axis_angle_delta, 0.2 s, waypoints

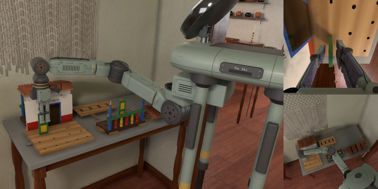R 777 259 85, 0 0 -100, -94 34 0, 26. Base. Camera -108 941 590, 45 -83 -33, -86 -50 7

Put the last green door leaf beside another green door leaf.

position: 0.0 0.0 0.0; rotation: -0.02 0.02 -1.00 0.5; gripper: 0.0
